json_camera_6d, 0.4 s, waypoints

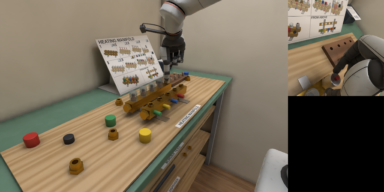R 108 -104 750, 3 92 39, 13 -39 91, 23, tips 21 36 177, 21 98 179, 9 62 104, -14 56 91, -30 56 83. Base. Camera 321, -2 -91 -41
{"arm": {"position": [0.108, -0.104, 0.750], "rotation": [-0.990, -0.026, 0.135, 0.134, -0.391, 0.911], "gripper": 0.023, "thumb": [0.021, 0.036, 0.177], "index": [0.021, 0.098, 0.179], "middle": [0.009, 0.062, 0.104], "ring": [-0.014, 0.056, 0.091], "little": [-0.030, 0.056, 0.083]}, "base": [0.000, 0.000, 0.000]}

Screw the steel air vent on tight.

{"arm": {"position": [0.108, -0.106, 0.749], "rotation": [-0.931, 0.161, -0.327, -0.365, -0.370, 0.854], "gripper": 0.023, "thumb": [0.021, 0.035, 0.177], "index": [0.021, 0.097, 0.179], "middle": [0.009, 0.062, 0.105], "ring": [-0.014, 0.057, 0.093], "little": [-0.030, 0.056, 0.084]}, "base": [0.000, 0.000, 0.000]}
